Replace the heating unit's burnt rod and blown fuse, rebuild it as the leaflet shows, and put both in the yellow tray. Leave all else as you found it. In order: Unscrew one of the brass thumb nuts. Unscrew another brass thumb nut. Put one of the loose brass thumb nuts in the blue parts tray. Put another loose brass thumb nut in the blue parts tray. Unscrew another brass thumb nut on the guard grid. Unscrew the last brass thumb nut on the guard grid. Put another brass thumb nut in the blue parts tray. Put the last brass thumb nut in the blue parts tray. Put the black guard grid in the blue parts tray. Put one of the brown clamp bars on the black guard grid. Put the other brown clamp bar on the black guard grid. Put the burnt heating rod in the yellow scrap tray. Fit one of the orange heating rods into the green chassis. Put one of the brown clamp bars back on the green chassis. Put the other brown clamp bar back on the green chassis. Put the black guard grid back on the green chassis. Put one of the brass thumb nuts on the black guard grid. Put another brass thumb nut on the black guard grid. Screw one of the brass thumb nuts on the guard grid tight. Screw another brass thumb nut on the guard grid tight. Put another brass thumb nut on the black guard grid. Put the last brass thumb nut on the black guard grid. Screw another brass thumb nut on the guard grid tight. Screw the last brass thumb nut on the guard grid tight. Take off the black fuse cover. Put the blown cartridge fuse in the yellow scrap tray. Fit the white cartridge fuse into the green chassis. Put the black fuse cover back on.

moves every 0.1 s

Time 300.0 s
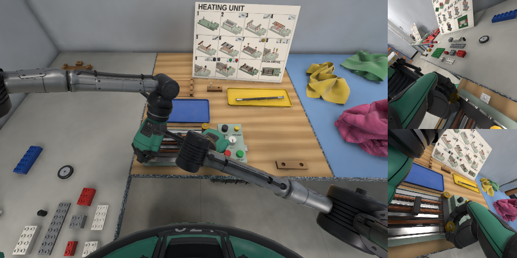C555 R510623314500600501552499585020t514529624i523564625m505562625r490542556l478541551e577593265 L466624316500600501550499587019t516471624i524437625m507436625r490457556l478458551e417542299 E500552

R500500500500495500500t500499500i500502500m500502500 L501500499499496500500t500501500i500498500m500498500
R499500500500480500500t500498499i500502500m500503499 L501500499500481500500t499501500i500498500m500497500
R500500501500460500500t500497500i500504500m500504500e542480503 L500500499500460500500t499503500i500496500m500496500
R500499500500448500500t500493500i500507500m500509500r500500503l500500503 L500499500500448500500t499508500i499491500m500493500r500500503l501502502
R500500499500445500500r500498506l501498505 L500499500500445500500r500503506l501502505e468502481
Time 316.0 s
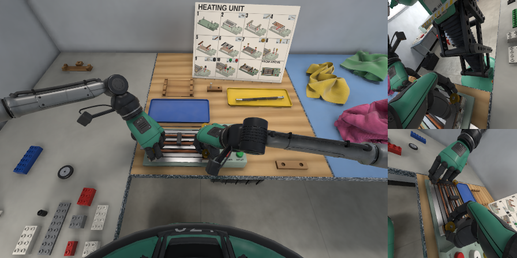C555 R511624314500600500432500573016t516532623i524562625m506563624r490541565l479540558e608563273 L466624316499600501431499572020t516472625i524437626m507436625r490460566l478461559e394551281 E500552

R500500500500529500500t501519494i499491497m499491497l501500497 L500500501500529500500t501486496i499507498m499506497r500500497l501500498e519500518
R499500501501534500500t502518494i499492498r500500497l501500498 L500500501499535500500t501479493i498512496m499510496
R500500502501536500500t503519493m500492497r500500497l501500498 L500500500499535500500t501478492r500500497l501500497
R500500501500536500500i498493498l500500498e475523505 L500500499500535500500t501481493m500508497r500500497e522498517
R500499502500536499500t502515495i499495499m501497499r500500497l500500498 L501500499500536500500t500484495i499507498r500500497l500500498
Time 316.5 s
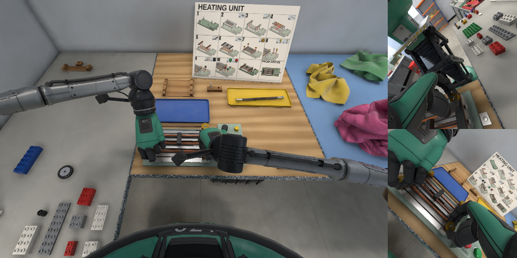C555 R510624314499600500489500599010t514534623i524560624m505559623r490540560l479540555e599574273 L466624316501600501488499599010t518466623i523441624m505441623r490460562l479461556e405551291 E500552

R500500502501536499500t502511497i499497499l500500498 L501500499500536501500t499487496i499506498m501504498r500500497l500500498
R500500502501536499500t503508498i499498499m500499500r500501497l500501498 L500500499500536501500t497490497i499505499m501502500r500499497l500500498
R500500501500536500500t505506499i499500500l500501498e464520504 L499500499500536501500t496493498i499504499m501500500r500499497l500499498e516494510
R499500501500534500500t506505499i500501500m500501500 L500500499500533500500t495496499i500503499m500499500l500499498
R498500501500521499500t505504500m500500501r499501500l500501500 L500500499500521500500t496496499i500503499m500501500r500499498
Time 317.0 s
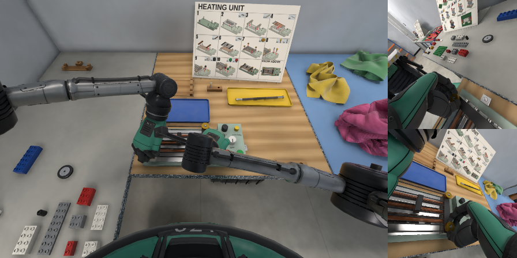C555 R510623314500600501550500587014t512532624i524561624m506560624r490541557l479541552e582585274 L466624316500600501549499587012t520468624i524441625m506440624r490459558l479460553e414549297 E500552

R499500501500508499500t504503500m501501501r499501501l500500501 Lt496498500i500501500m500501500r500499500l500499499
Rt501503500i500500501r500500503l500500502 L501500499r500499501l500500501
Rm500501500r500499503l500499503 Lt496498499m500500501r500500503l500500502
Rt500503499r500500502l500500502 Lt498498499i500501500r500500502
Rt500500499i500500499r500500499l500500499 Lt501500500i499500500m500499500r500501500l500500499
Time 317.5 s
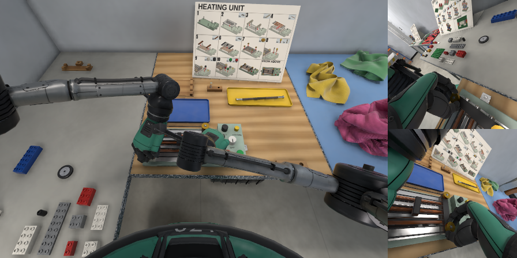C555 R510623314500600501553499585016t514530625i524562625m506561625r490541560l479540555e580586274 L467624316500600501552499586015t516469624i524440625m506439625r490458559l479459554e415549297 E500552

Rt500499500 Lt503500500i500499499r500500499l500500499
R500500500t500497500i500503499m500502500r500500499l500500499 Lt502502501i500497500m500498500
Rt500496500i500504500m500504500 Lt501503500i500496500m500496500l500500501
Rt500496500i500505500m500504500l500500501 Lt501503500i500496500m500496500
Rt500494500i500507501m500506500r500500502l500500502 Lt500506500i500493500m500493500r500500502l500500502
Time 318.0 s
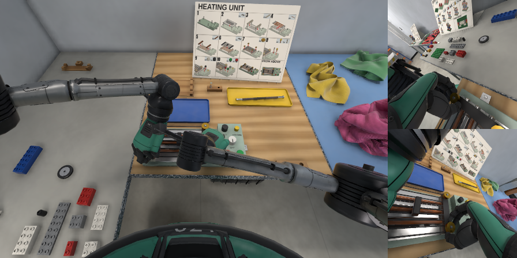C555 R510623314501600501553499585025t514526624i524566624m506565625r490542559l478540554e580586274 L467624315500600501551499586023t518473624i524435625m506435625r490458559l478459554e415549297 E500552

Rt501495500i500506501m500507501r500498503l501498503 Lt498506500i500493500m500493500r500501504l501502503
Rr500498503l501498503 Lr500501505
Rr500499504l501499504 Lt498502500i500497500r500501505l501501504
Ri500501500r500500504 Lt498501500
Rr500501503 Lt499500500
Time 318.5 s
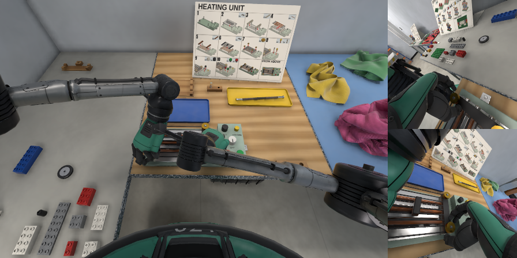C555 R510623314501600501553499585035t515522624i524571625m506572626r490540565l479539559e580586274 L467624315500600501551499586035t516479624i524428625m506429625r490460565l479461559e415549297 E500552

R500499500 L500498500
R499490500e500494506 L500490499
R501481501500498500500e507479521 L501482499500498500500
R511479506500489500500e525469520 L508479503500488500500
R524482511500479500500e543469505 L517482506499477500500
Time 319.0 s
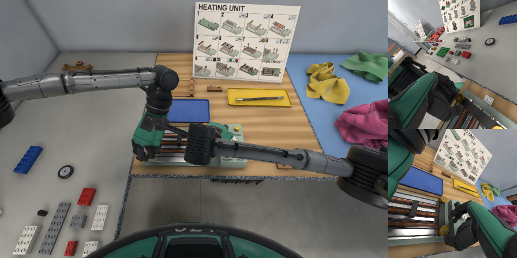C555 R513617316501600501543499590035t515521624i524571625m506572626r490540566l479539559e585579280 L469617316500600501540499592035t515478624i524428625m506429625r490460566l479461559e415547297 E500552

R537487516499468500500e562463487 L524489510500466500500
R546493519499460500500e572454471 L529497511500458500500
R550495521500457501500e569447459 L530499512500455500500
R549495521500457501500 L529499511500456499500
R544494520500461501500 L526499510500460499500
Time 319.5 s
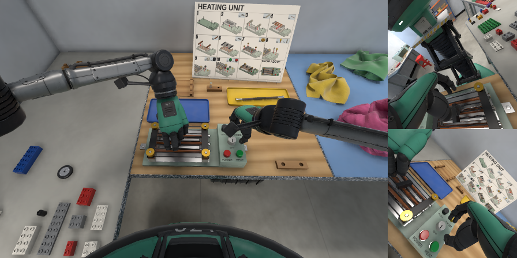C555 R538613326501600500470500596035t515521624i524571625m506572626r490540566l479539559e617555265 L484615322499600500465500594035t515478624i524428625m506429625r490460566l479461559e416550297 E500552

R538495519500465501500 L523500510501464499500e493502496
R535496518500468501500 L522501510501466499500e492500496
R534496517500470501500 L522500510501466500500
R533496517501472501500 L524500509500465500500
R529496515501475501500 L526499510501462499500
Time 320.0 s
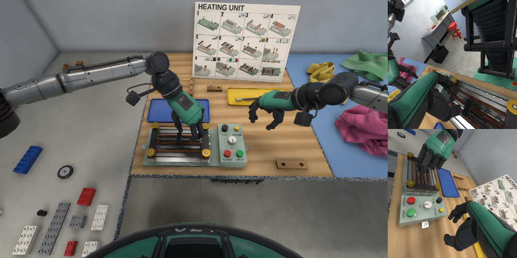C555 R557611335500600501423500564035t515521624i524571625m506572626r490540566l479539559e624543257 L497615327498600499415499552035t515478624i524428625m506429625r490460566l479461559e413551295 E500552

R522496512500480501500 L527499511501458499500e491497496
R513498507500487501500 L527499511501457499500e494493499
L527499510501458500500e499491502
L527500509501460500500
L527500509502462499500e509503504
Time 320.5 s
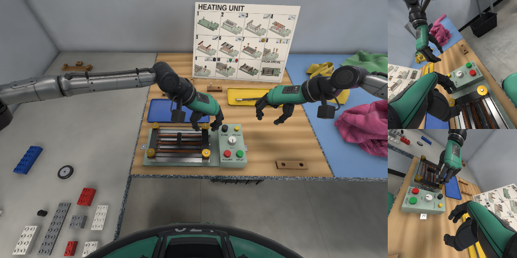C555 R562610338499600501414499551035t515521624i524571625m506572626r490540566l479539559e623544258 L511615333498600498403498477035t515478624i524428625m506429625r490460566l479461559e413548296 E500552

L527500509502463499500e514520501
L528500510501463499500e523525502
R500499500 L530501512501465500500
L527504511502477500500
L521507508502491500500
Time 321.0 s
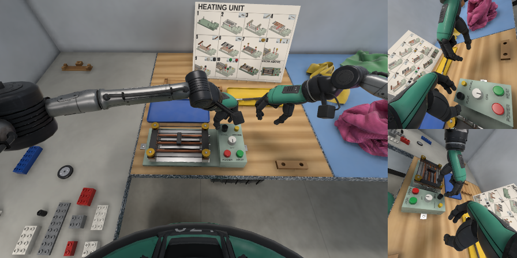C555 R562610338499600501414499552035t515521624i524571625m506572626r490540566l479539559e623543258 L524616338500600498428498430035t515478624i524428625m506429625r490460566l479461559e425557298 E500552

L511505505
hold
hold
hold
Rt500502500i500498500m500497500 L500508499
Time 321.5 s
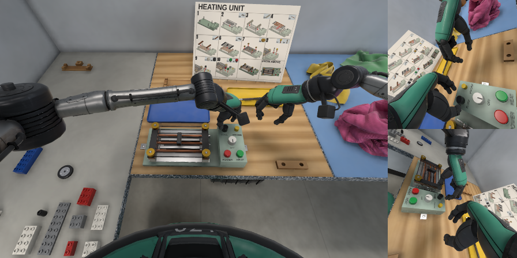C555 R562610338499600501414499552035t515521624i524571625m506572626r490540566l479539559e624543258 L527617340500600499429499429035t515478624i524428625m506429625r490460566l479461559e429558298 E500552

R501499500t500505500i500495500m500494500 L501516499
L501517500
Rt500505500i500495500m500495500 L500513500
R500500500t500504500 L500507499
Rt501511498i499495499m500494498r500500499l500500499
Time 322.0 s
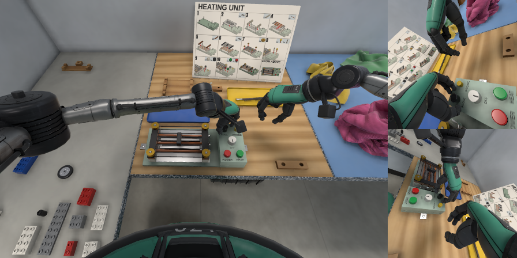C555 R562610338499600501414499552021t515528624i524565625m506564626r490540566l479539559e624543258 L527624339499600499429499429035t515478624i524428625m506429625r490460566l479461559e430561297 E500552

Rt500501500i500499500m501500500r500500501l500500501 L500500500
Rt500499500m500501500r500500501
Rr500500501l500500501 Lt500497500i500502500m500502500
Rm500501500 Lt500495500i500504500m500504500
Lt500495500m500504500
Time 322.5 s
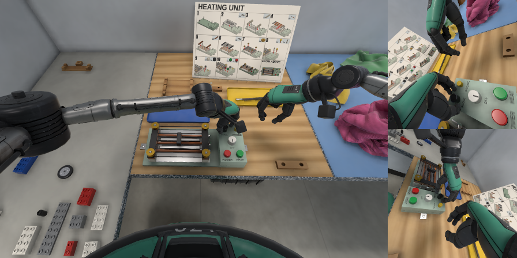C555 R562610338499600501414499552020t515529624i524564625m506564625r490540567l479539560e623543258 L527624339499600499429499429030t516476624i524430625m506430625r490460566l479461559e430561297 E500552

Lt499495500i500504500m500504500
Lt499496500i500504500m500504500
Lt500496500i500504500m500504500
Lt500496500i500504500m500504500
Lt500501500i500504500m500504500
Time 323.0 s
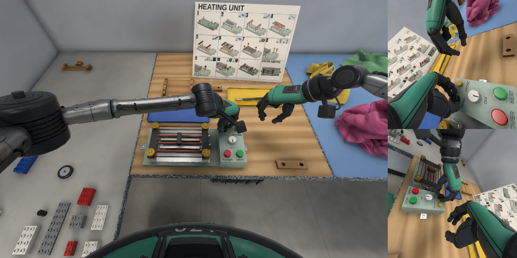C555 R562610338499600501414499552020t515529624i524564625m506564625r490540567l479539560e624543258 L527624339499600499429499429018t515470625i524437625m506437625r490460566l479461559e430561297 E500552

Li500504500m500504500
Li500504500m500505500
Li500504500m501500500
Lt500496499i499501500m500501499
Lt501489498i499503499m500504498r500500499l500500499
L499500499t501484496i498506498m499507497r500500497l500500497
Lt501488497i499505498m500506498
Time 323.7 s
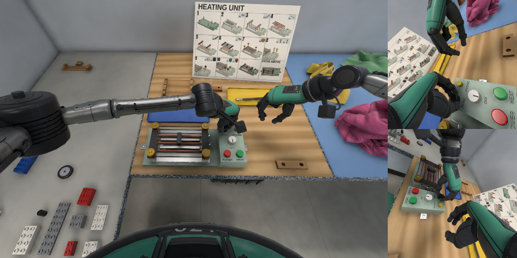C555 R562610338499600501414499552020t515529624i524564625m506564625r490540567l479539560e624543258 L527624339500600499429499429014t515469624i523440625m506440625r491460564l479461557e430561297 E500552

L499498500t501488497i499507498m500507498r500500497
R500500500 L499495500t501489497r500500497l501499498
L499493500t501488497m500508497l501499498
L500490500t501487496i498509497m499509496r500500497l501499498
L500486499t501485495l500500498
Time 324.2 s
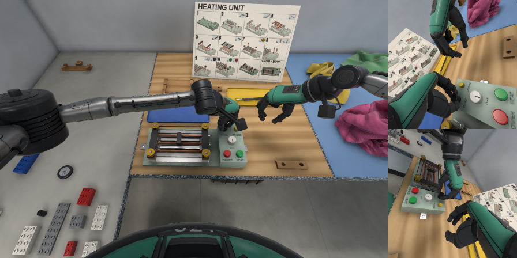C555 R562610338499600501414499552020t515529624i524564625m506564625r490540567l479539560e624543258 L527621339500600499429499429014t515469624i524440625m506440625r491460560l479460554e429561297 E500552

L498485499t500489497i499506498m499507497r499500497l500500498
L492482501500502500500r499499498l500500498
L483480503500505500500m500506497l500499498e482485501
R500500499 L468485506500508500500t501487496r500499499e471483497
R498500499 L456491509500511500500r500499499l500499499
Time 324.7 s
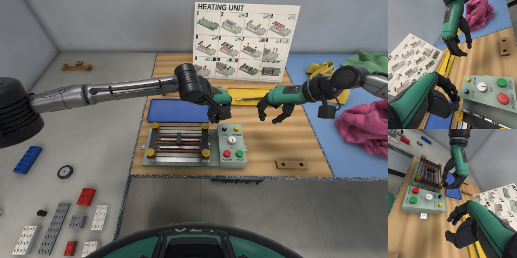C555 R562610338499600501414499552020t515529624i524564625m506564625r490540567l479539560e623543258 L519613341499600500424499434014t515469624i524440625m506440625r490459557l479459551e421555297 E500552

R490501499500507499500 L452495510499512500500t501486496i499507497m500507497r500499499
R480501500500514499500e499498504 L455496510499512500500t501484495i498508497m500508496r500499499
R469502501500521500500 L465498508499509500500t501483495m500509496r500499499
R461503502500526500500 L477498506500506500500r500499499
R457503501500529500500 L489499502t501488497i499506498m500506498
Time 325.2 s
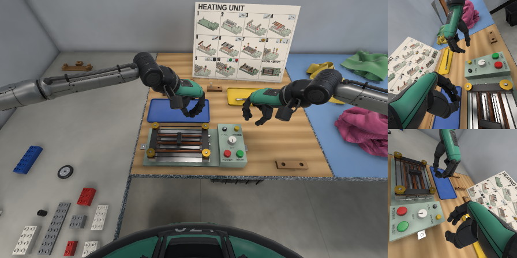C555 R547612338500600500437500578020t515529624i524564625m506564625r490540567l479539560e622545262 L498611346499600500414500450014t515469624i523440625m506440625r490458556l478459551e406550291 E500552

R457503502501529500500 L496500501
R460506502501525500500 L499500500499500500500
R466510501501519500500
R475511500501511500500
R484511500
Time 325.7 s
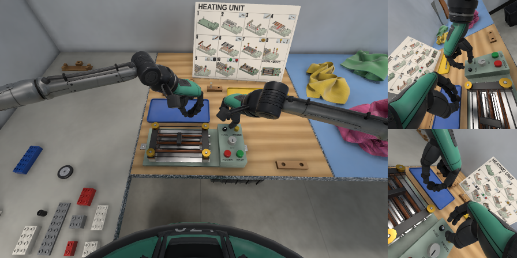C555 R529616339500600501468499595020t515529624i524564625m506564625r490540567l479539560e611556273 L498611345500600499413499450014t515470625i524441625m506440625r490457556l478459551e406550291 E500552

R493507499
R498502499
hold
hold
R500507499
R500514499
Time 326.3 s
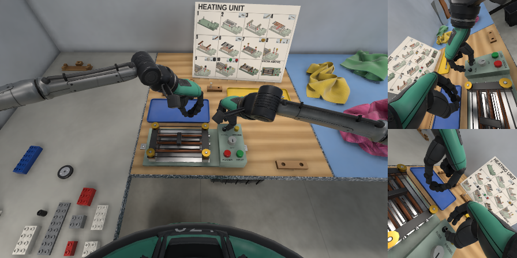C555 R528618339500600501467499595020t515529624i524564625m506564625r490540567l479539560e610558274 L498611346499600499413499450014t515470625i524441625m506440625r490457556l478459551e406550291 E500552

R501514500
R501510500
R500505500
hold
hold
Rt500502500i500498500m500497500
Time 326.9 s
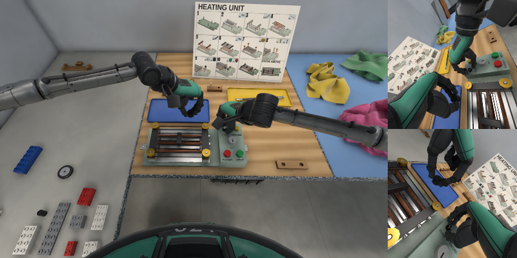C555 R528624338500600501467499595020t515529624i524564625m506564625r490540567l479539560e609560274 L498611345499600499413499450014t515470625i524441625m506440625r490457556l478459551e406550291 E500552

Rt500504500i500495500m500495500
Rm500495500
Rt500504500i500495500m500495500
Rt500503500i500495500m500495500
Rt500503500i500495500m500495500 Lt500488496i499505498
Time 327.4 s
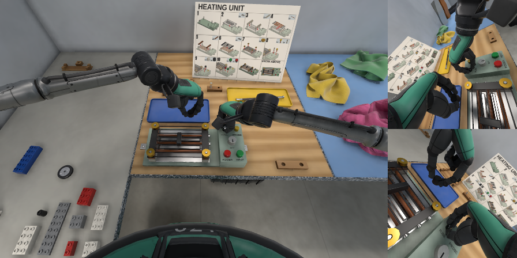C555 R528623338500600501467499595008t515534624i524557626m506557626r490540567l479539560e609560274 L498611346499600499413499450014t515470625i524441625m506440625r490457556l478459551e406550291 E500552

Rt500499500m500495500
Rt500503499i499498499m500499499r500500499l500500499
Rt501507498i499497499m500498498r500500497l500500498
Ri499498499l501500497
Rt501507499i499496499m500497499r500500497
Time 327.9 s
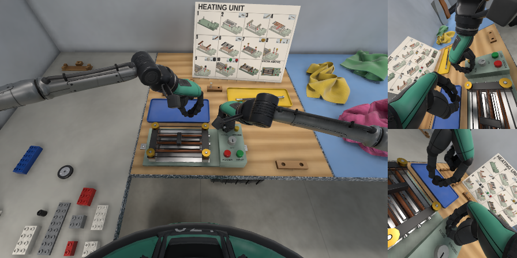C555 R528623338500600501467499595005t515536624i524556626m507556625r490540564l479539558e609560274 L498611346499600499413499450014t514469624i524440625m506440625r490457556l478459551e406550291 E500552

R500498499t500506499m499496499r500500497l501501497e501495502
R500495499t500505499e502494501
R500492500t500505498i499496498m499494497r500501498
R500489499t501507498i499495498m500494497r500501498l500501498
R500486499t501508497m500496498r500501497
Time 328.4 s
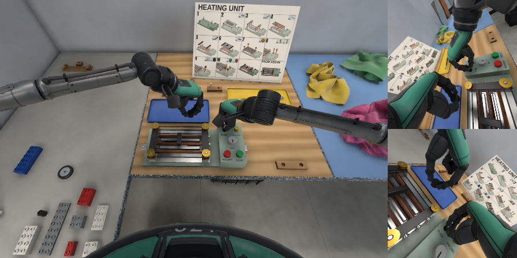C555 R528620338500600501467499595001t515537624i523554625m506553624r490541560l479540554e610558274 L498611346499600499413499450014t514469624i524440625m506440625r490457556l478459551e406550291 E500552

R500483500t501507498i500496499m500498499l500500498
R500482500r499501498l500501498
R500485500i499496499m500497499r499501498 Lt501488497i500505499m499507497
R500491500
hold
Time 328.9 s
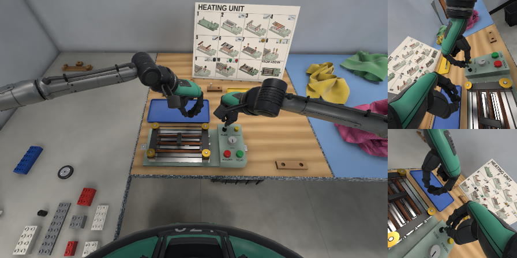C555 R528613338500600501467499595001t515538624i524554625m506553625r490542557l478542552e611555275 L498611346499600499413499450014t514469624i525440625m506440625r490457556l478459551e406550291 E500552

hold
Rr500501499l500500499
R501500502t501507498i499495498
R505499510501501495500m500497499r500501499
R510499520502503489500
R516500531503506484500 L500500500
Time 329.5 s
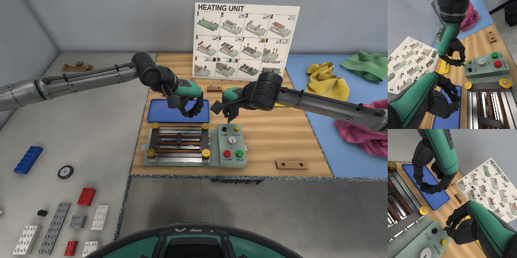C555 R531613345511599503470501596000t515538624i524554625m506553625r490543556l478542551e608555278 L498611346499600499413499450014t514469624i525441625m506440625r490457556l478459551e406550291 E500552

R521501540504507479500t501508497m500496498
R523502544505507477500t501509497i498495498e473498527
R524502545506508476500t501510497e470497527
R524502546506508475500e465498526
R523503546506508475500i499494498e461500524
